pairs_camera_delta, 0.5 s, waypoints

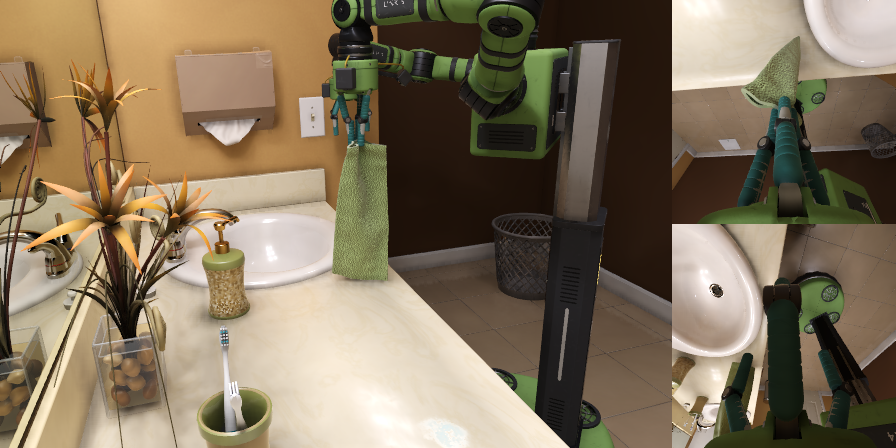R 29 -255 1446, 4 95 32, 49 -30 82, 102. L 40 -161 996, 4 95 31, -62 -22 75, 8. Camera 1272, -4 -95 -32

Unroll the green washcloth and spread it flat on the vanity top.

R: position x=+0 y=+1 z=+0 rotation rx=-0.1 ry=+0.0 rz=+0.0 | L: position x=+1 y=-3 z=+2 rotation rx=+0.0 ry=+0.6 rz=-0.1 grip=-4
